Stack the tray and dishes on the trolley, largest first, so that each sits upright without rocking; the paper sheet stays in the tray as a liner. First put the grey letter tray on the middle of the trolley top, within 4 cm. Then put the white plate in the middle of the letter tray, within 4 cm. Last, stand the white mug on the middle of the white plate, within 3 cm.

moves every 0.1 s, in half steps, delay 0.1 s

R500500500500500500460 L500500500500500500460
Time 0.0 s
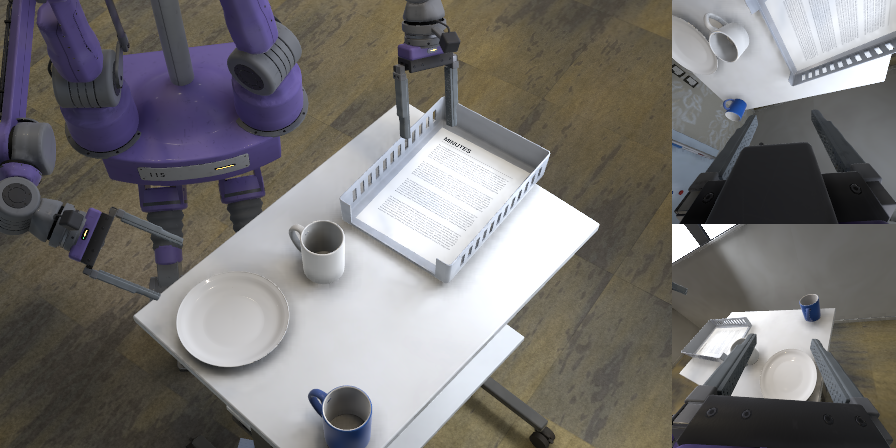C552 R431800461589542482463542417080e374744572 L534787520506588453587519546080e442742605

R508504506499498504460 L505506509500498500460
R523510517498498509460 L512514522502496499460
R542516532498496517466 L521524540504494501465
R560524546497494528500 L532534558504492501500
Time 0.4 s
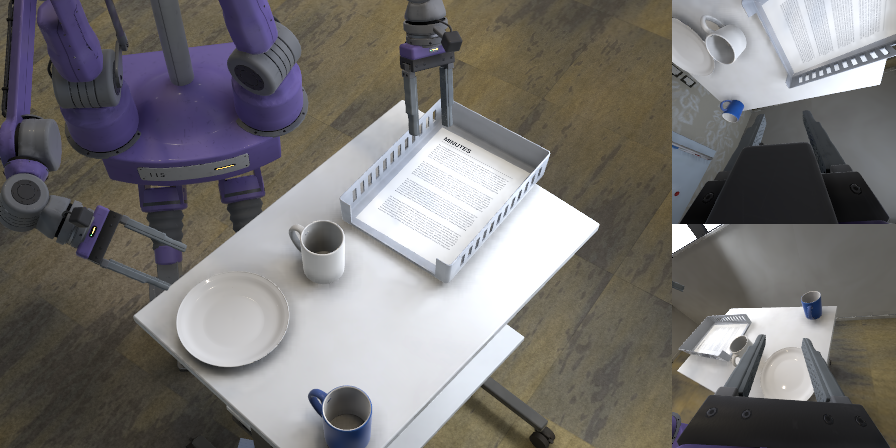C552 R435802463587546483462540416046e374743573 L535789523507588454586518548047e442742604

R573530555496492532500 L540544570506490500500
R578534560497490534500 L543550575508488500500
R579534562497490536500 L544550579508488500500
R579532562495490536500 L545550581508488500500
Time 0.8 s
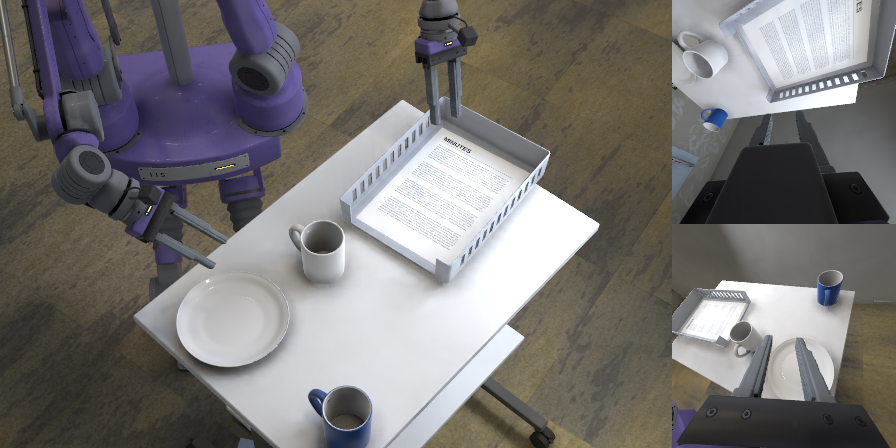C552 R450808475575565487460528413034e374742579 L544799538510590458582516555034e440743602

R579532562495490536500 L543550582508488500500
R580532559495490536500 L544550579508488500500
R577534556497490534500 L544550579508488500500
R572540553497492534500 L545552581508488500500
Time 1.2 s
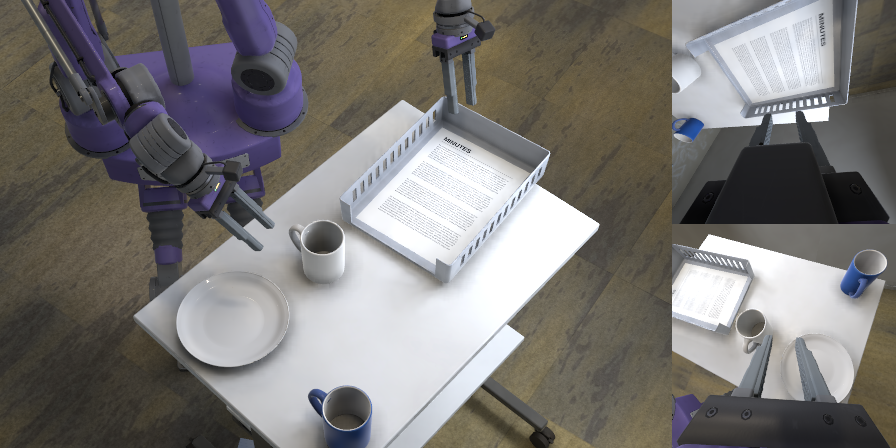C552 R468815488555583489461514409034e374742579 L553810556514592464576513563034e442743598

R563550541496492532500 L543550582508488500500
R550560526496492530500 L545550581508488500500
R534558512499494525500 L543552573508488500500
R519548503499496519500 L540556564506488500500
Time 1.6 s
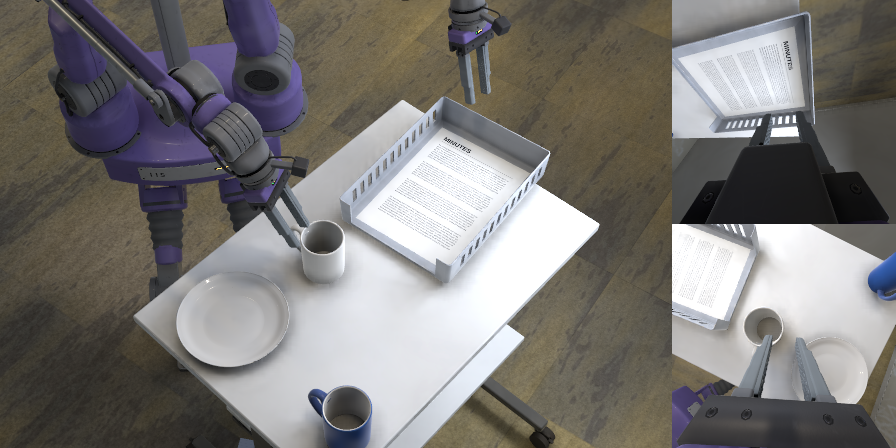C552 R480827496535593489464503407034e382744572 L563821574517594470570510570034e449742594

R508530500499496511500 L533562547506488500500
R502512499 L529568530506490500500
L522562513506492500500
L515546500504494499500
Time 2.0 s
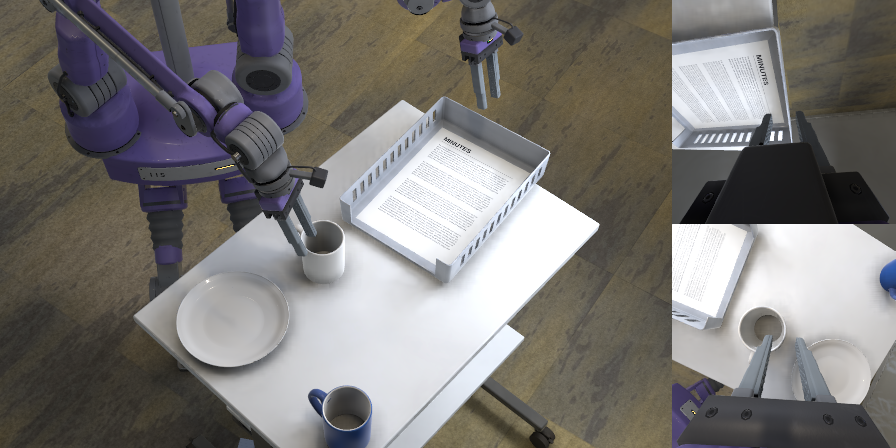C552 R482832496529595489466500406034e387746568 L569833582518595475565508575034e460742593

L505526497504496499500
L501510498
hold
hold
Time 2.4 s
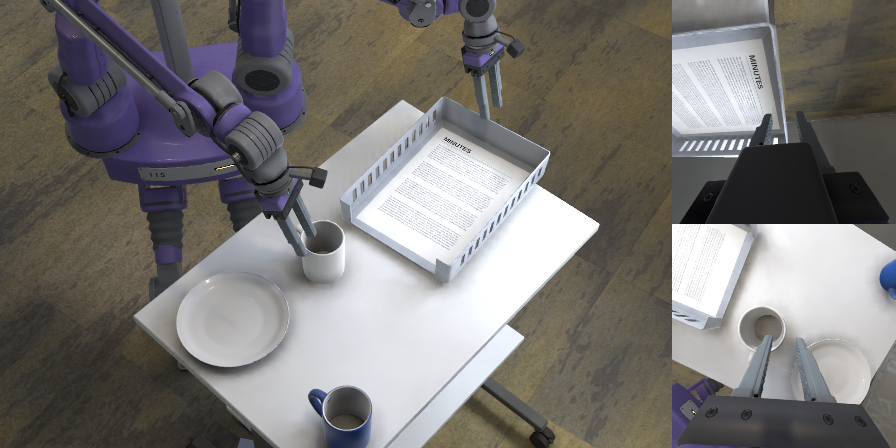C552 R482832496529595489466500406034e387746568 L571840582519596478563506578034e464742593

R502502499
R506516498
R512534497
R515546496
R517550493
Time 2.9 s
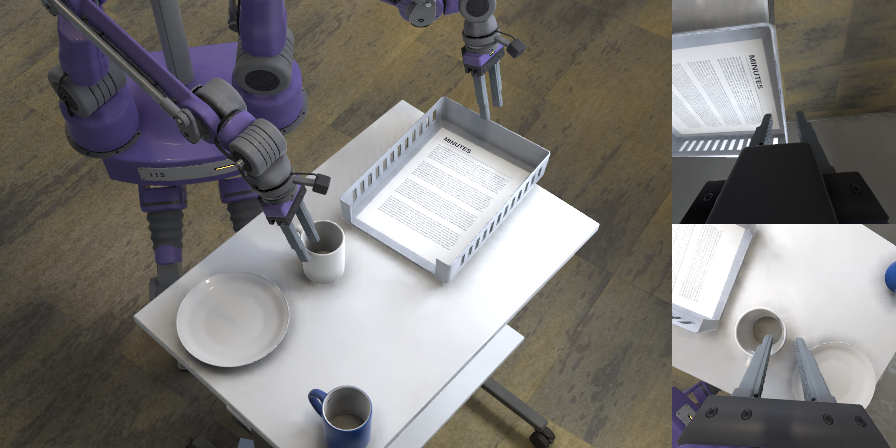C552 R484837495529595489466500406034e389747567 L571840582519596478563505578034e464742593

R515544494
R509534495
R506518498
hold
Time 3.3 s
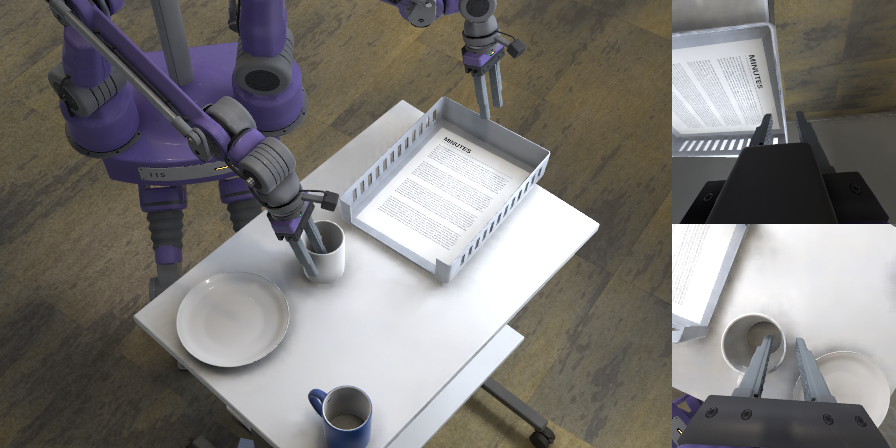C552 R486846494529595489466500406034e393750563 L571840582519596478563505578034e464742593

R500500500
R500500500500500500466
hold
R500500500
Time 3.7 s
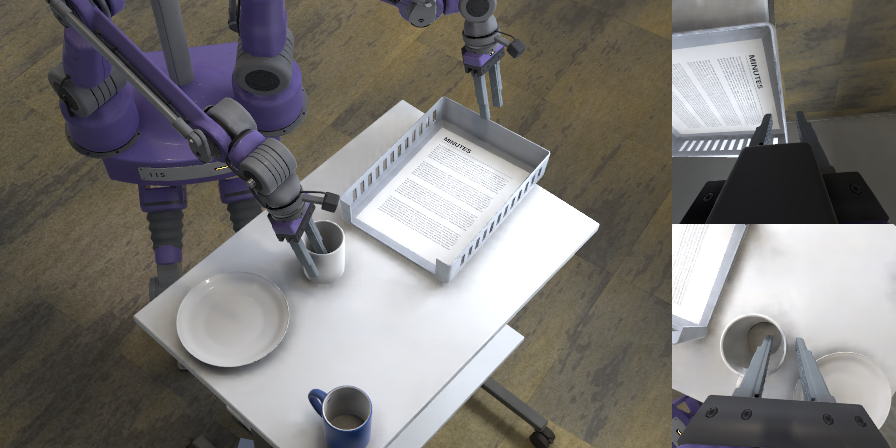C552 R486846494529595489466500406025e394750563 L571840582519596478563505578034e464742593

hold
hold
hold
R500498500
R500486500
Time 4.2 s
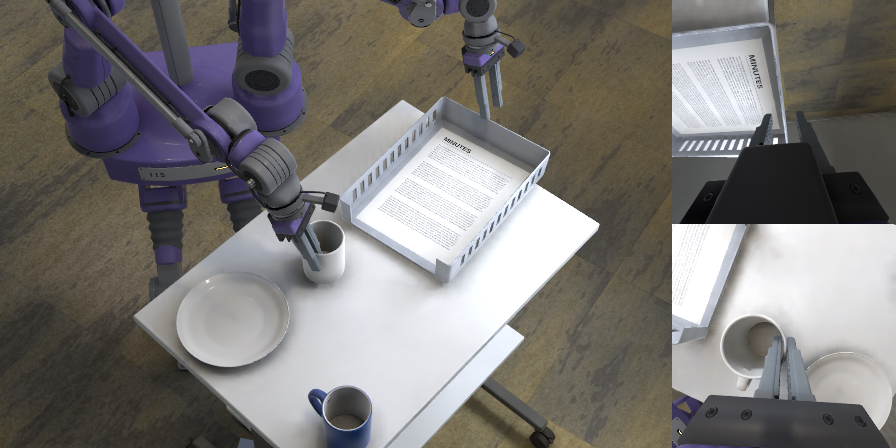C552 R486846494529595490466500406007e394750563 L571840582519596478563505578034e464742593

R498470501
R500454500
R500444500
R500448500
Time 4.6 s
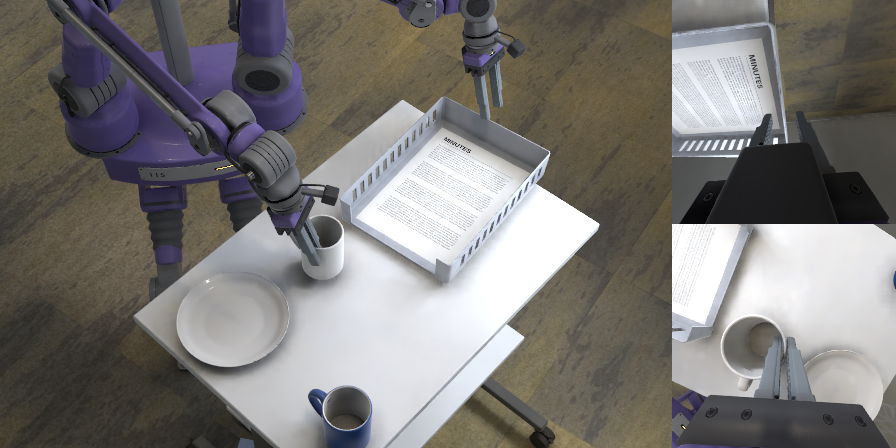C552 R486840494529595489466499406007e392749564 L571840582519596478563505578034e464742593

R498462501
R500480500
R500492500
hold
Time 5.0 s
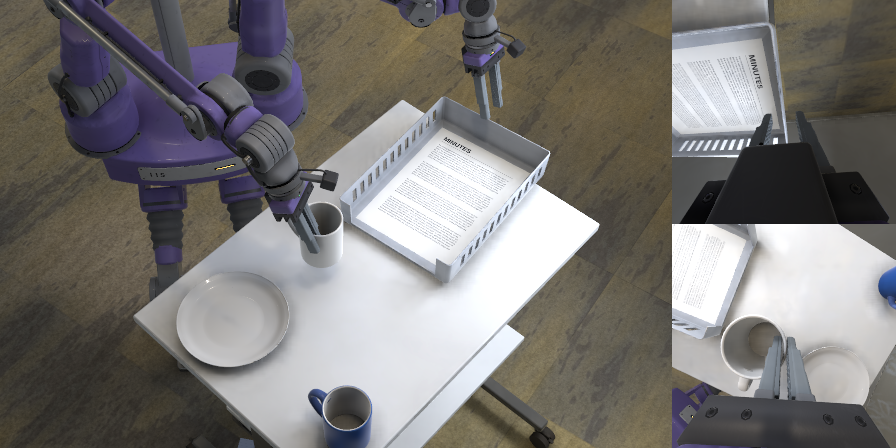C552 R486832494529595489466500406007e390748566 L571840582519596478563505578034e464742593

R500498500502500499500
hold
hold
R485496492500502500500 L503518495
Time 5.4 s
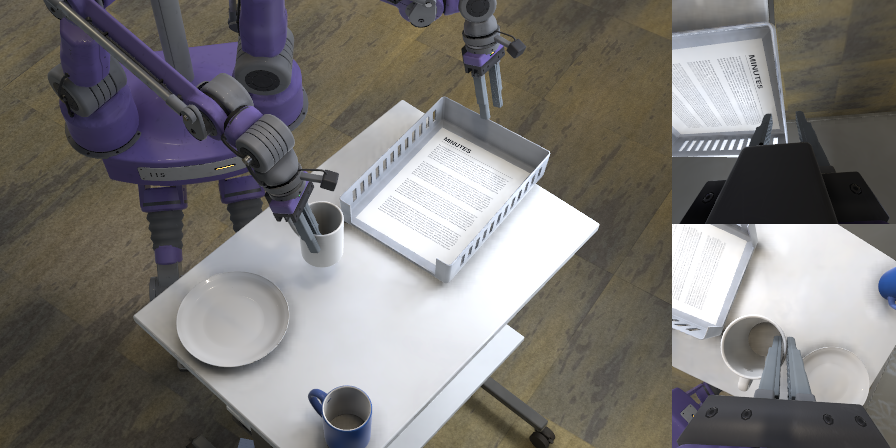C552 R486832494529595489466500406007e390748566 L571840582519596478563505578034e464742593

R468490482500504500500 L508538490
R447484466502506499500 L511550487
R430480457502508499500 L511554487
R418476450500510500500 L508548490
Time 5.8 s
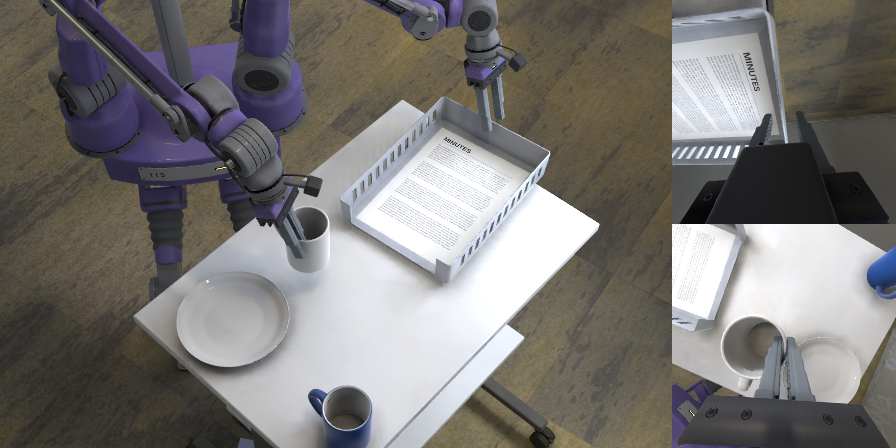C552 R480830490529595489463500407007e388747566 L573847580519595478563506578034e469742593

R414476449500510500500 L506536492500498500466
R413476447500510500500 L503520495
R413474445500510500500 L501506498500500500500
R413474445500510500500
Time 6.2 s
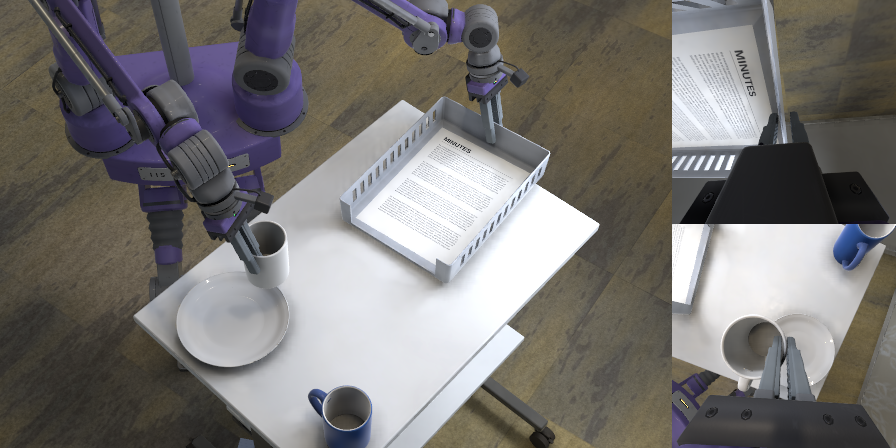C552 R462825479528595487457501410007e382745568 L574855578520596478562506578017e476744592

R413476447500510500500
R413476447501510502500
R413474445501510502500
R413474445500510500500
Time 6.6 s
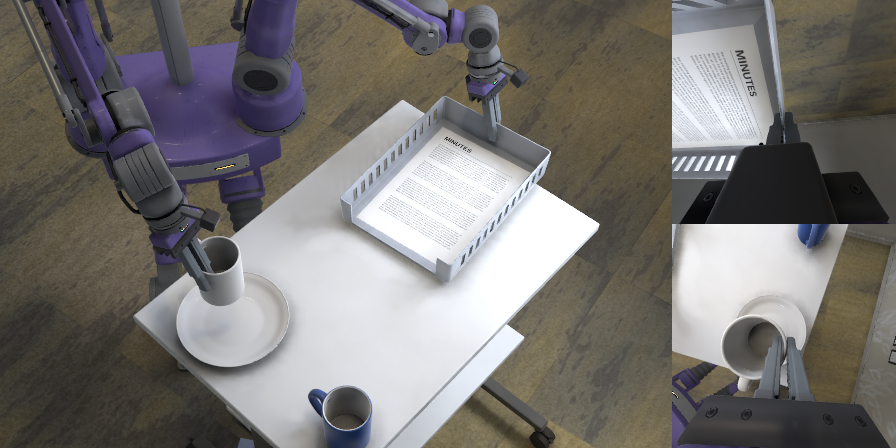C552 R441819466527595485449501414007e379745568 L574855578520596478562505578003e476744592

R413476447500510500500 L500496500
R418476450500510500500 L500486500
R425478454500508500500 L498474501
R443484466500506500500 L498470501
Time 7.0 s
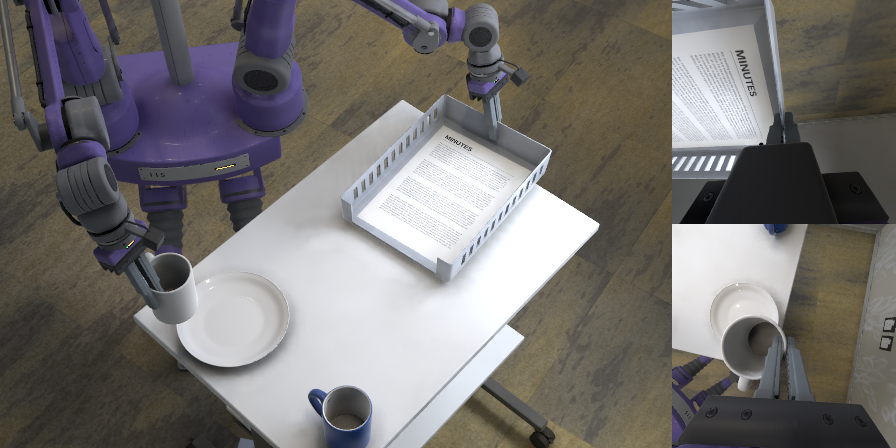C552 R423814454526595483443501418007e378746565 L574853578520596479562504578003e475743592

R461490477500504500500 L498470501497500503500
R483494490 L500482500
R495496497500502500500
hold
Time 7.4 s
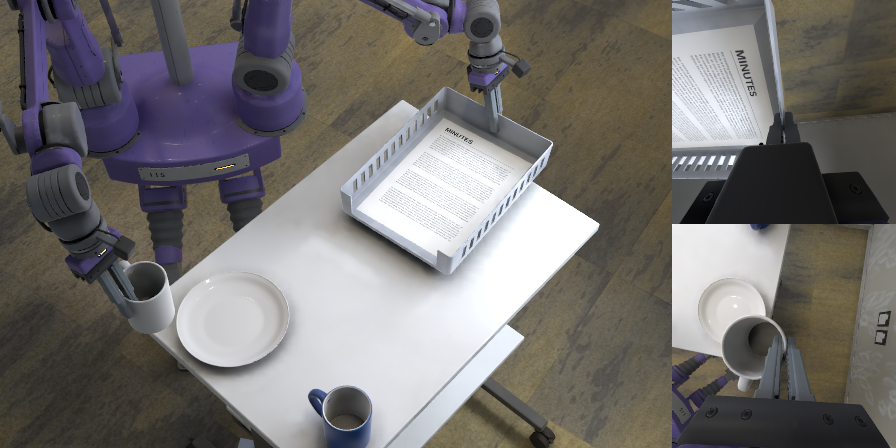C552 R415813450525595482441500419007e377747563 L574848578520596479562504578003e472743592

L498498499495500503500
hold
hold
L495498483499506502500
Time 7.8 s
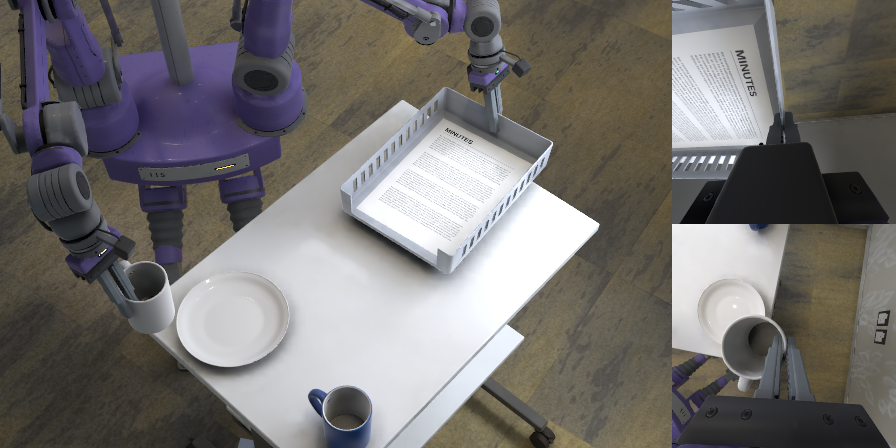C552 R416813450525595482441500419007e377747563 L574848578519596478562506578003e472743592

L489496459497514503500
L484494432496522501500
L480494410496528501500
L477496399497534503500
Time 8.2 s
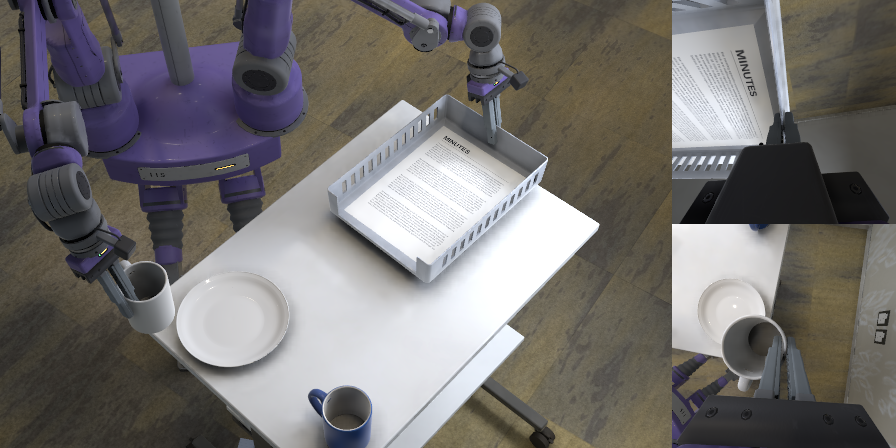C552 R416813450525595482441500419007e377747563 L572848570517596476570505572003e471743592

L475496393497536503500
L475494393497536503500
L475494391495536503500
L473494391495536503500
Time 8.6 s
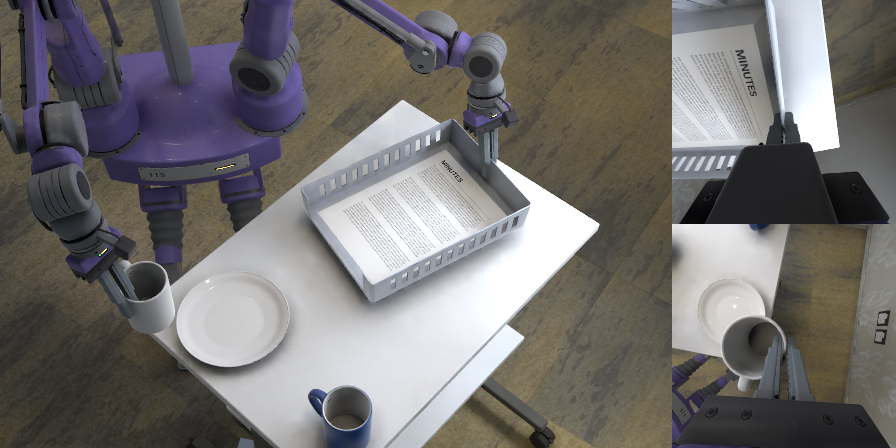C552 R416813450525595482441500419007e377747563 L567847545510596472588505548003e472744589

L475494393497536503500
L475494393497536503500
L474496397497534503500
L478504411497526503500
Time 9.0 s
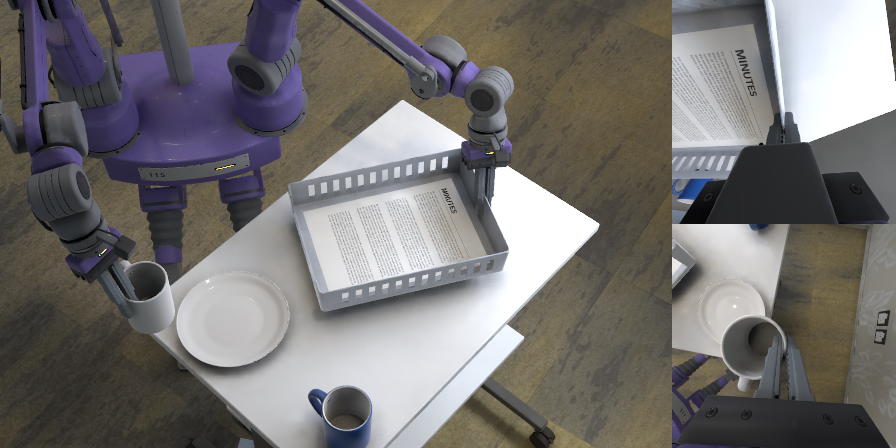C552 R416813450525595482441500419007e377747563 L561847521502595470597505522003e476746585

L483514428499516502500
L488526456499508502500
L495532481
L499528496
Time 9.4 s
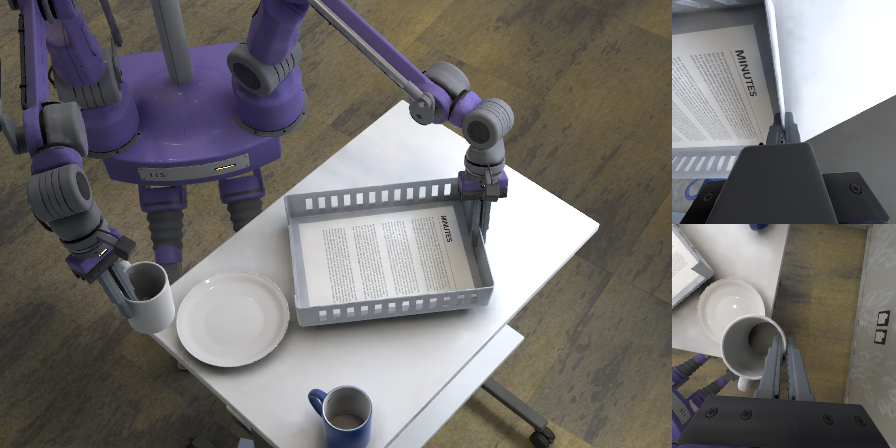C552 R416813450525595482441500419007e377747563 L558851508499595470599504511003e481749579

L500522500503500503531
hold
hold
L500502500
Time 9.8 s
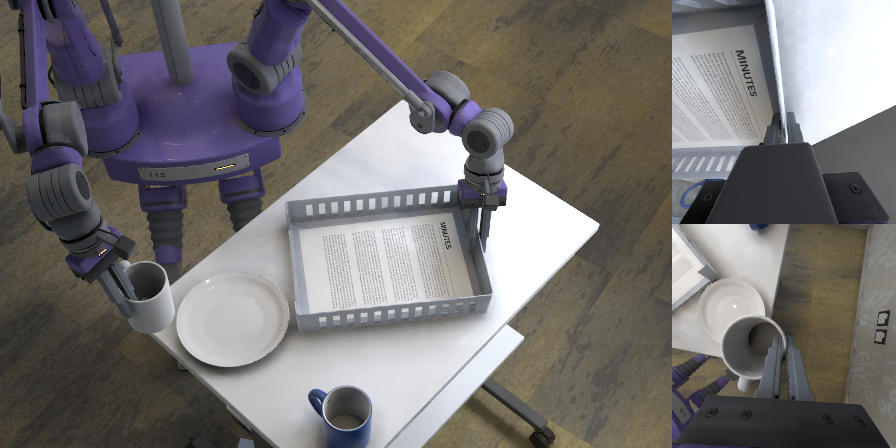C552 R415813450525595482441500419007e377747563 L558855508498596471599505511015e483750577

hold
hold
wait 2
L500482506
L499462513
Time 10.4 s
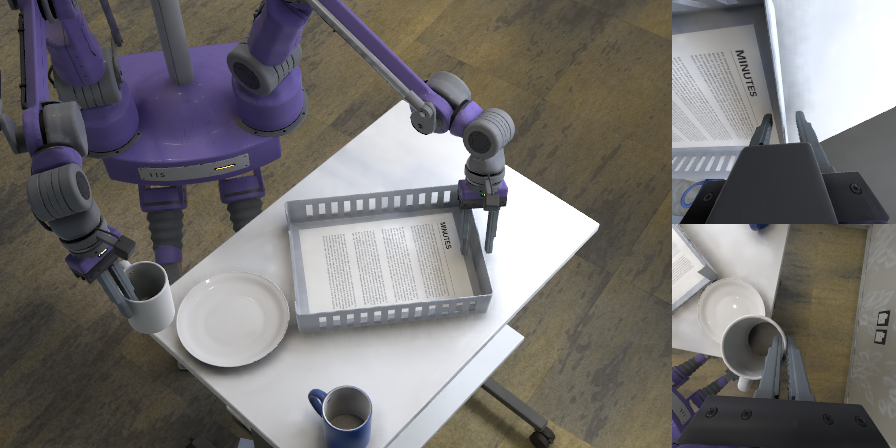C552 R416813450525595482441500419007e377747563 L558855508498596471599506512034e483750577

L501444518
L501438520
L496450516503510497500
L490464511507520494487
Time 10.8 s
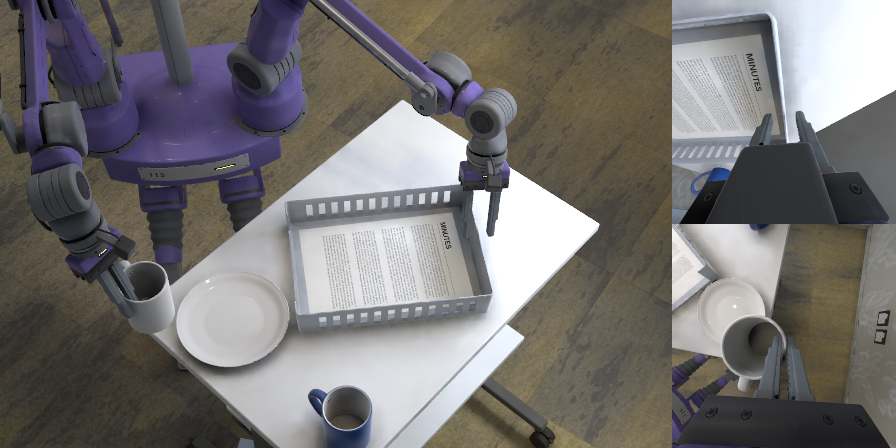C552 R416813450525595482441500419007e377747563 L558846511498596471599506512034e479747581

L477476508509528494500
L464484505511532493500
L455494502512536492500
L452500498512536492500
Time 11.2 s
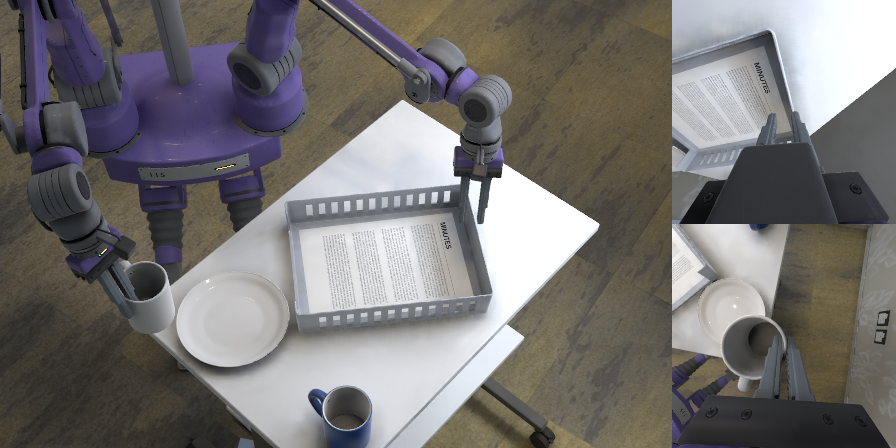C552 R416813450525595482441500419007e377747563 L554838513497597477600501492021e474746584

L451504497512536492500
L453504496512536492500
L453504496512536492500
L454506498512536492500
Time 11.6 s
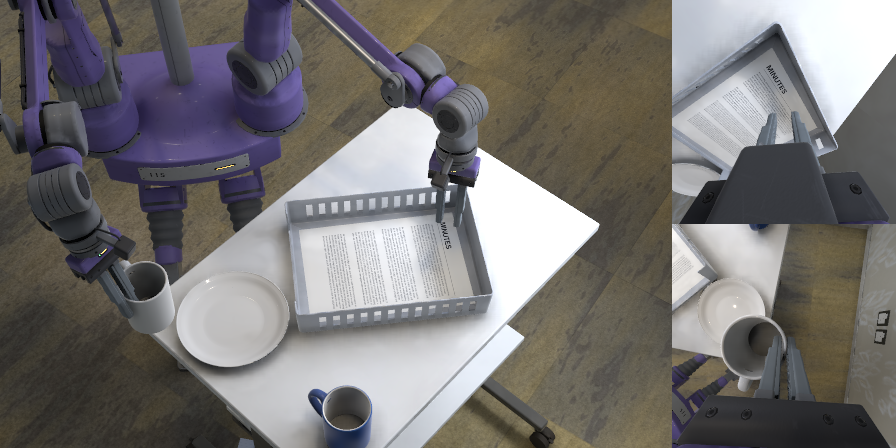C552 R416813450525595482441500419007e377747563 L545839512498599486595497469021e470744585

L454506498512536492500
L453504496511536493500
L453504496511536493500
L454504498512536492500
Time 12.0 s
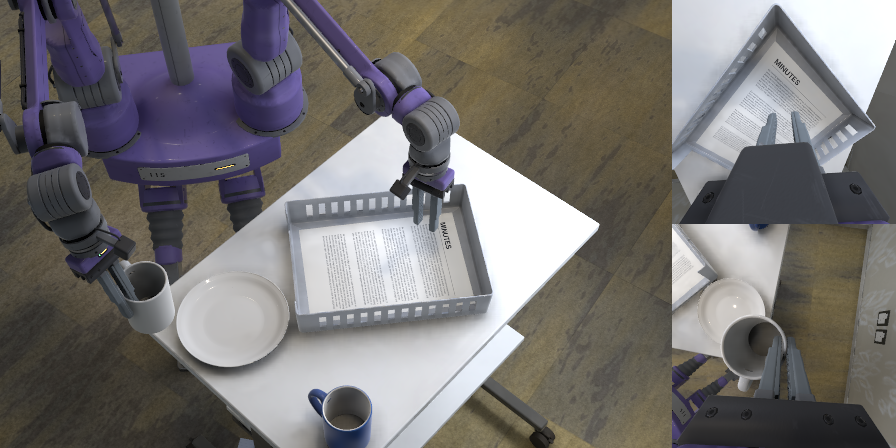C552 R416813450525595482441500419007e377747563 L533840512502600496581496441021e466743587

L453504496512536492500
L453504496511536493500
L453504496511536493500
L453502496512536492500
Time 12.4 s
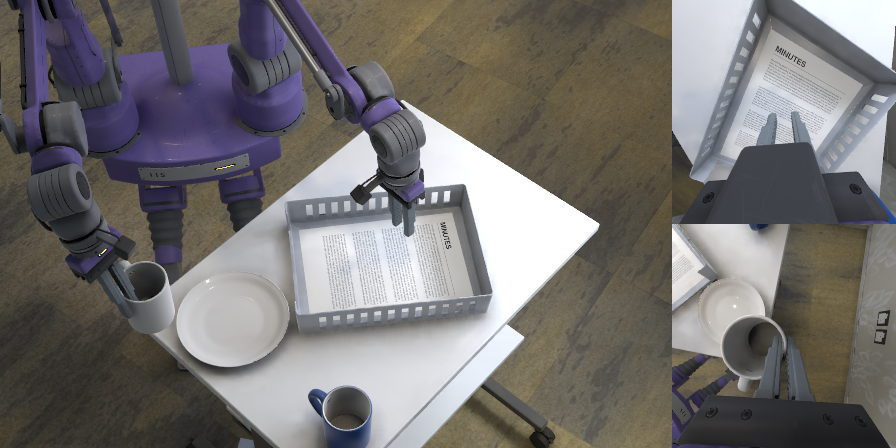C552 R416813450525595482441500419007e377747563 L523841511508600503562498421021e463743589

L453502496512536492500
L453504496512536492500
L453504496512536492500
L453504496511536493500
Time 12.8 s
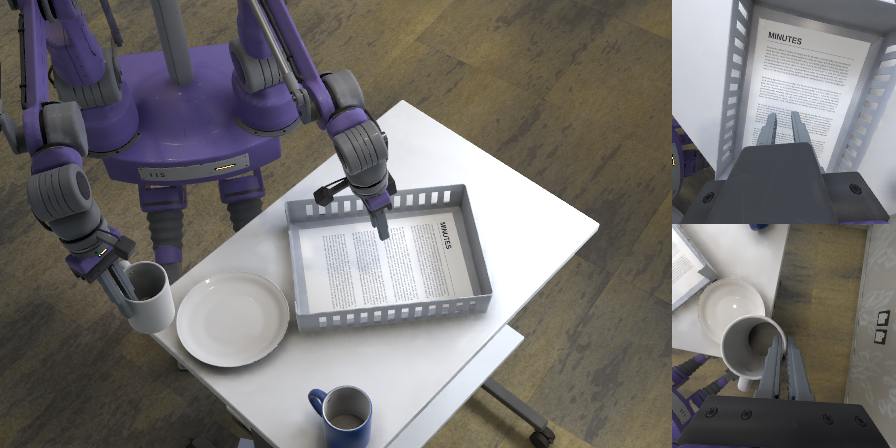C552 R416813450525595482441500419007e377747563 L513842510516598509538503408021e462742591

L455504494511536493500
L455504494512536492500
L453504494512534491500
L453504494512534491500
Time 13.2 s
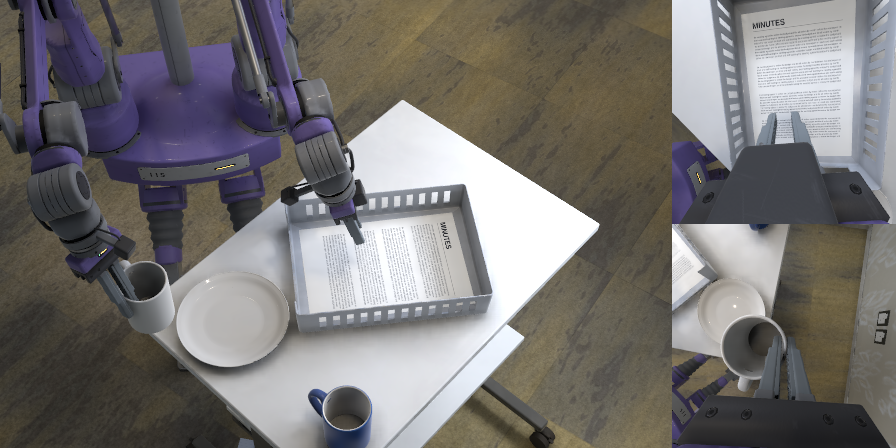C552 R416813450525595482441500419007e377747563 L503842509525596512512510401021e461742592

L453502494512536492500
L453502494512536492500
L453504494512534491500
L452504492512534491500
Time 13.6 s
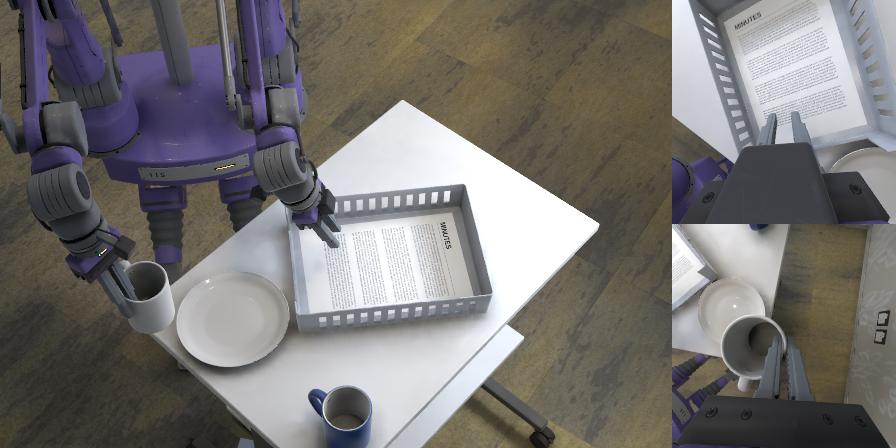C552 R416813450525595482441500419007e377747563 L494843507533593513490517402021e461742592

L452502492514536490500
L452502492514536490500
L450504493512534491500
L450504493512534491500
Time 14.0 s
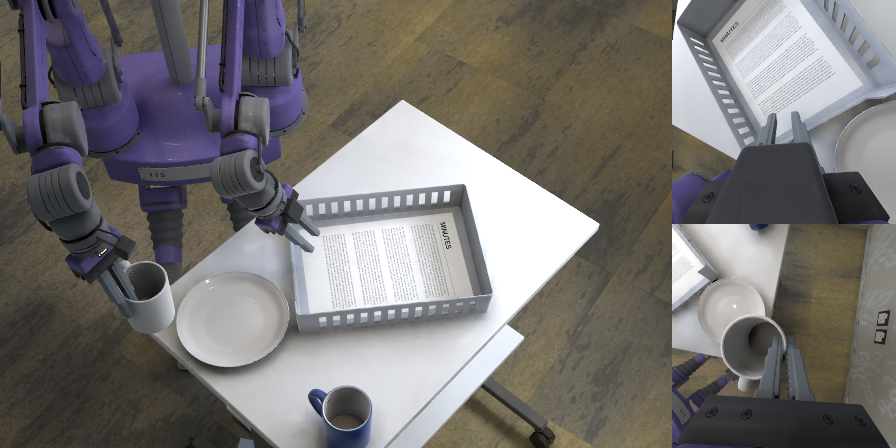C552 R416813450525595482441500419007e377747563 L483844506545588511464530412021e460742591

L450502493513534488500
L452502490513534488500
L450504491513534488500
L450502491513534488500
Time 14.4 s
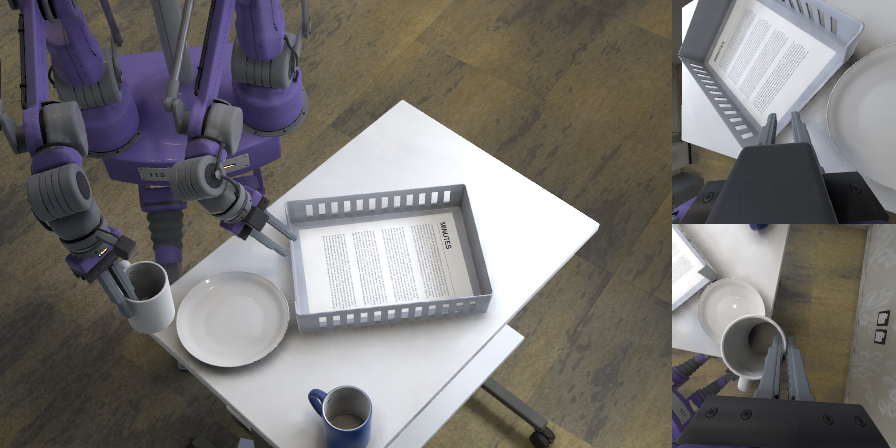C552 R416813450525595482441500419007e377747563 L472844504555583506446541427021e459743587

L450502491513534486500
L450502491513534486500
L447504489513534486500
L447502489512532484500
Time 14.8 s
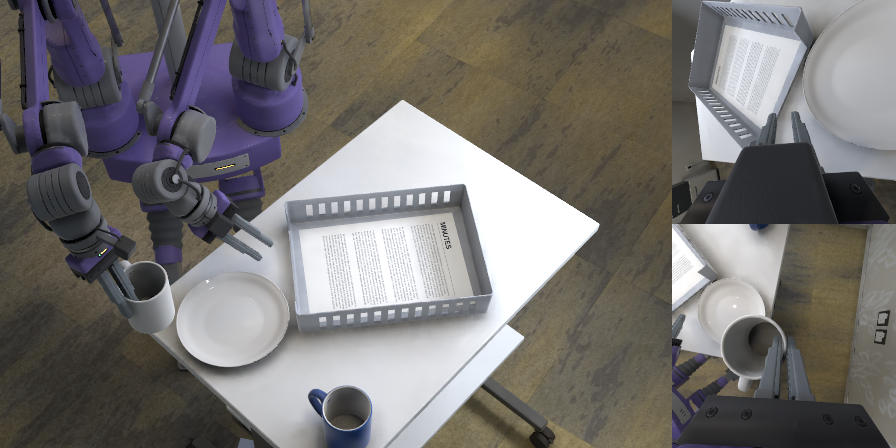C552 R416813450525595482441500419007e377747563 L461845502564577499434554447021e456744583

L445502490512532484500
L445502490512532484500
L445502488512532484500
L445502488512532482500
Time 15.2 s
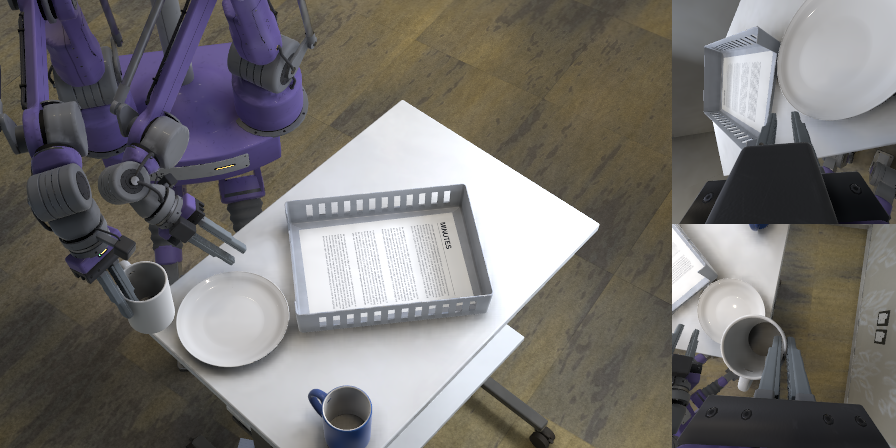C552 R416813450525595482441500419007e377747563 L449845499571569489431566470021e451746577

L443502488511532480500
L443502488511532480500
L443502486511532480500
L443504486509532481500
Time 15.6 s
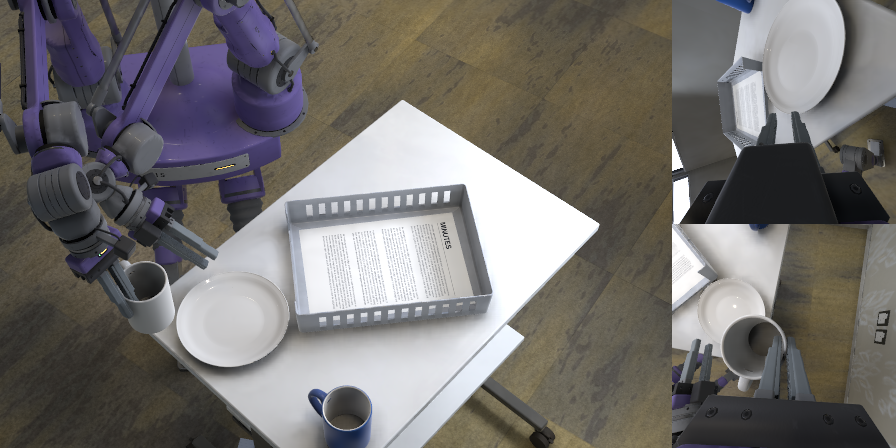C552 R416813450525595482441500419007e377747563 L437846497576560477437577492021e444750572

L442508485509530479500
L445516482509530479500
L463528479509528479500
L484538477507526479500
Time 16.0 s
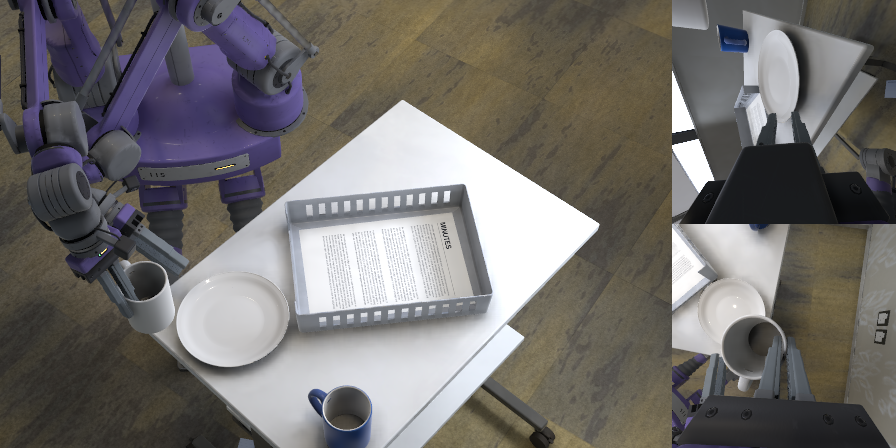C552 R416813450525595482441500419007e377747563 L424848493578551463450586511021e435754568

L501534481506520484500
L507522488503512489500
L507510494501506496500
L502504499
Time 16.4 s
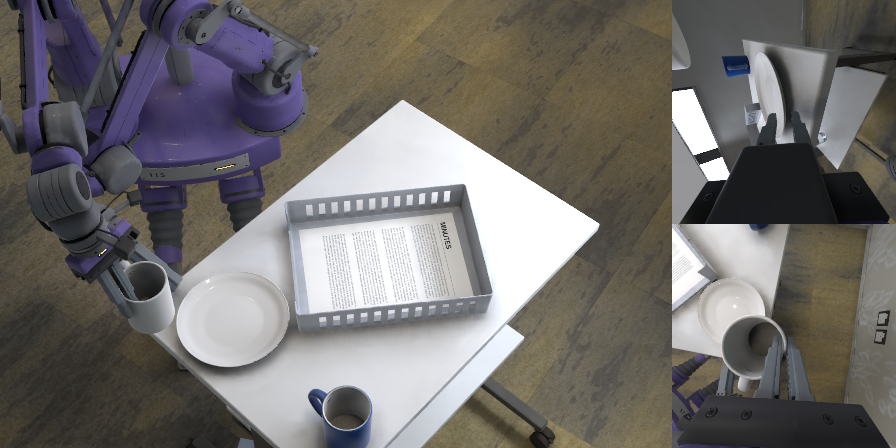C552 R415813450525595482441500419007e377747563 L423854490577543454462590521021e429760563

hold
L500500500500500500500
L502500499
L512504492
L523508486
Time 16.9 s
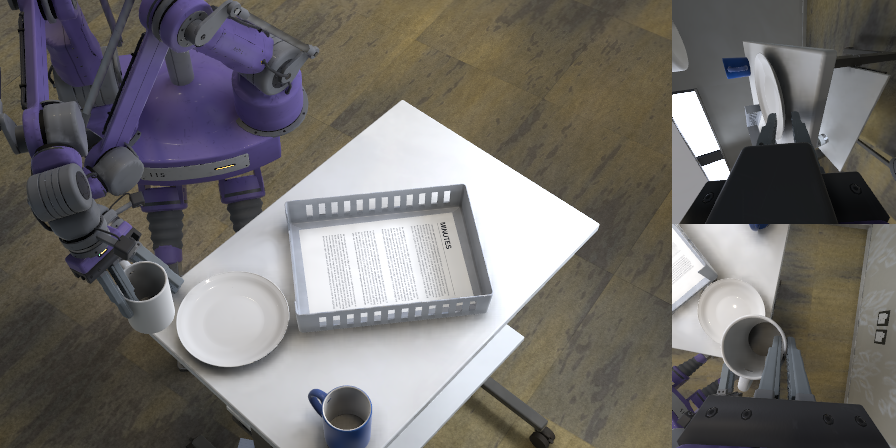C552 R416813450525595482441500419007e377747563 L424855489577542453464591522021e429760563

L526508483
L525504485
L524502487
L522500488
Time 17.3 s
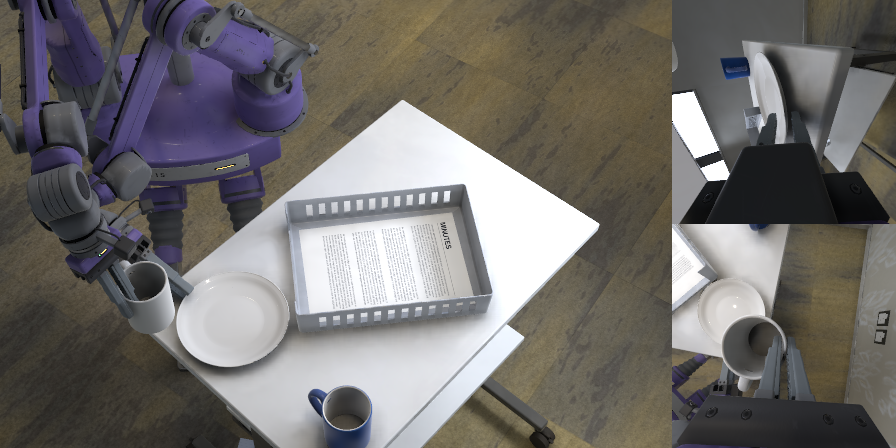C552 R416813450525595482441500419007e377747563 L429856486577542453464591522021e431760561

L512500492
hold
hold
L502500499500500500479
hold
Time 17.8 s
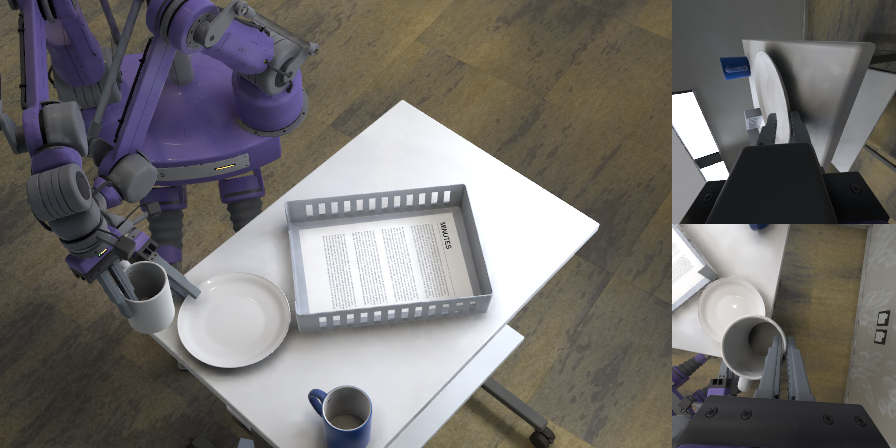C552 R416813450525595482441500419007e377747563 L431856484577542453464591522021e432760561

hold
hold
hold
hold
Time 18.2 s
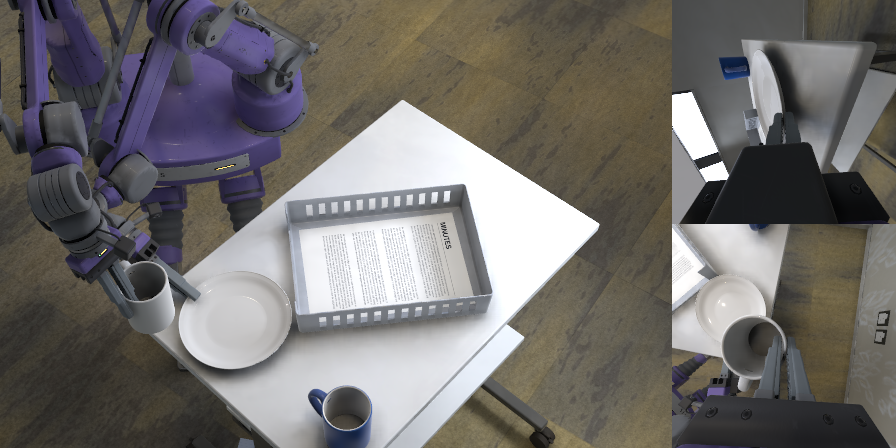C552 R416813450525595482441500419007e377747563 L432856484577543453463590522004e432760561

L498490501
L498478501
L500462500
L501448502
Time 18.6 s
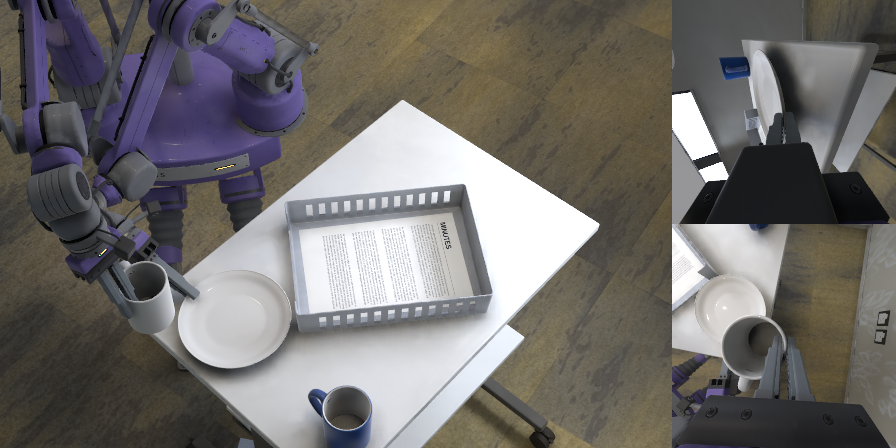C552 R416813450525595482441500419007e377747563 L431854484577544453463590523003e433759562

L501450502
L500460500
L499474498
L500486500
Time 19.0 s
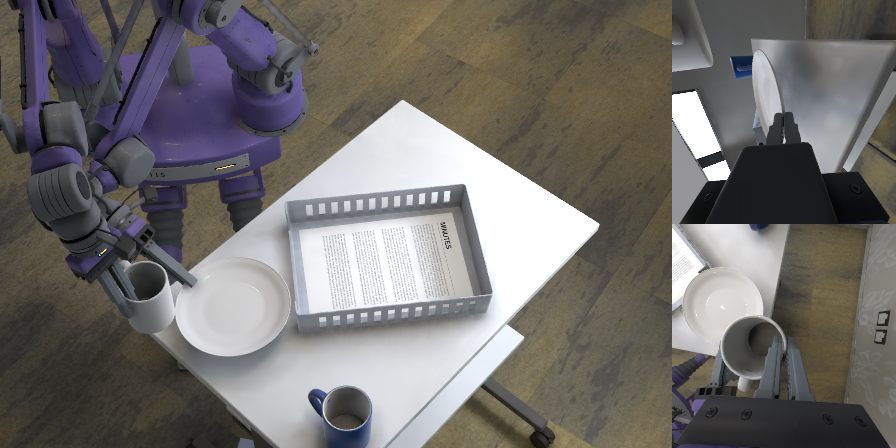C552 R416813450525595482441500419007e377747563 L432845484577544453463590523003e437754567

hold
L498498501499500496500
hold
L500498500497500497500
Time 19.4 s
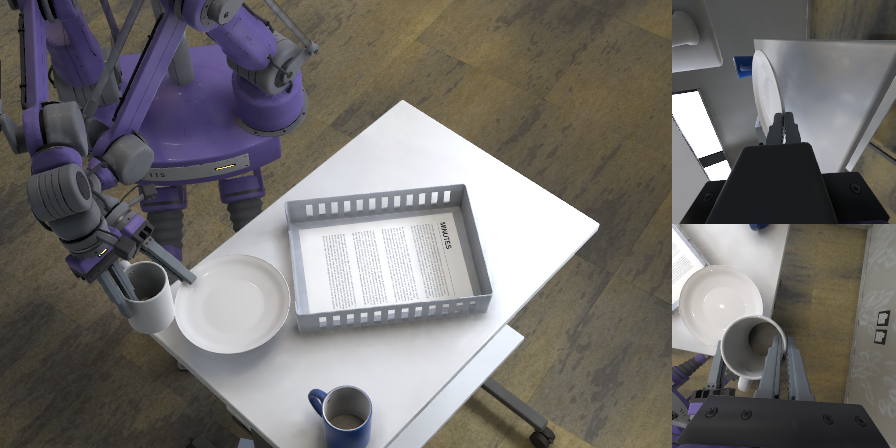C552 R416813450525595482441500419007e377747563 L432843484577543453463590523003e438754568

hold
hold
L514488505499496498500
L530474511499490498500
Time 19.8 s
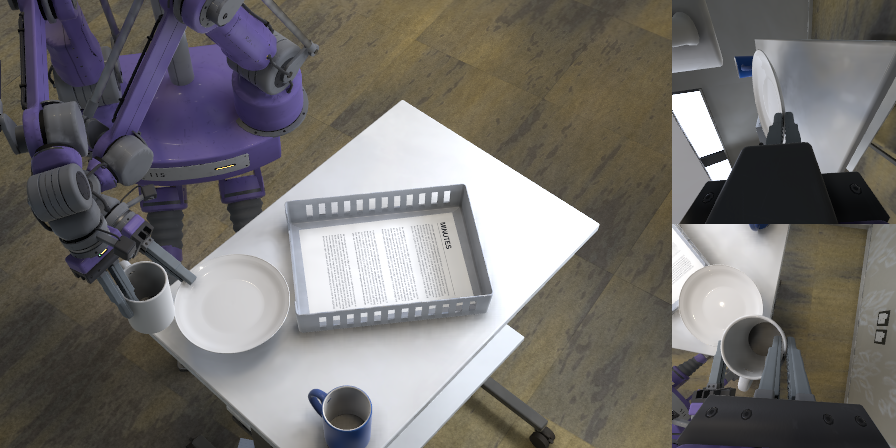C552 R416813450525595482441500419007e377747563 L432843484577542453464591522003e438754567

L552460517498484499500
L572450522496480499500
L588450526496478501500
L595456528498476501500
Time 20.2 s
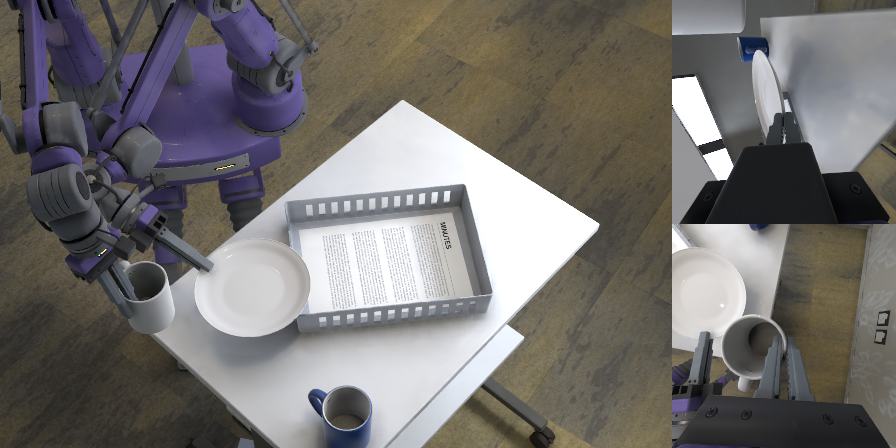C552 R416813450525595482441500419007e377747563 L442836487581543461461590518003e444750572

L600470531498474499500
L604482532498474499500
L604498532498474499500
L601508531498474501500
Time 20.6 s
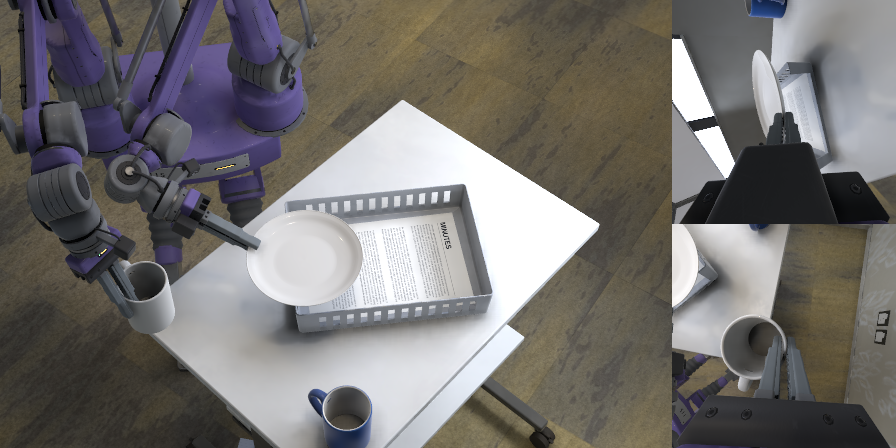C552 R416813450525595482441500419007e377747563 L464830494586545477456589509003e453745580

L600522531498476501500
L595532530498476501500
L581542526498478499500
L563552520499482498500
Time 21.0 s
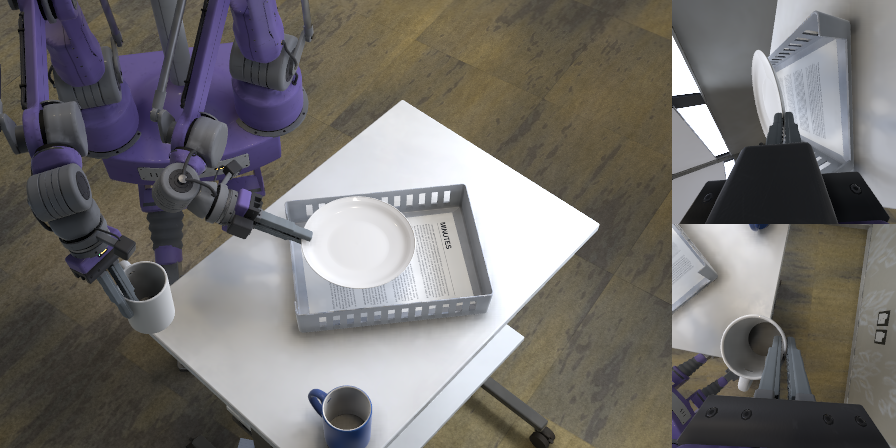C552 R416813450525595482441500419007e377747563 L483833500588546491453588501003e457745581

L539562512499488498500
L518566505
L504556501
L500542500
